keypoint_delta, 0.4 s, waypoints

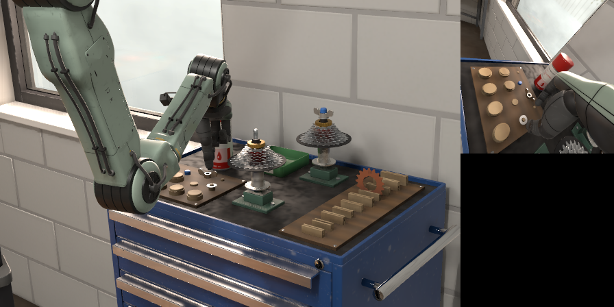R -74 577 1634, 0 100 0, 6 0 100, 22, tips 19 27 149, 19 85 150, 8 52 89, -14 48 79. Base. Camera 656, -2 33 94, 100 5 0

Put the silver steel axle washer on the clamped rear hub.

R501556499500500507500499498t500500500i500499500m500500500r500500500
